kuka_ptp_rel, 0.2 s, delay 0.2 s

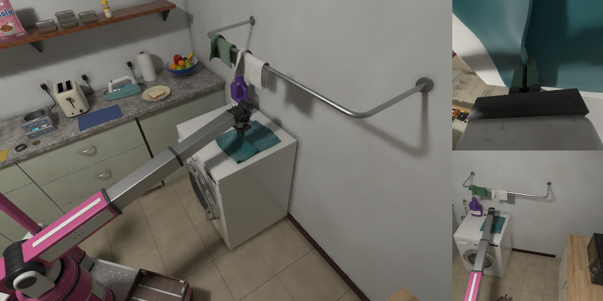R joints -53 98 330 338 2 -112 -82, 631 922 918, -17 -17 -97, 68 69 -24, 4. Camera 915 -167 1860, -24 69 -68, 96 25 -9

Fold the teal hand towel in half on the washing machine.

PTP_REL {A1 0.19, A2 -0.17, A3 19.0, A4 18.9, A5 -0.09, A6 0.90, A7 -0.20}
GRIP(5.5)
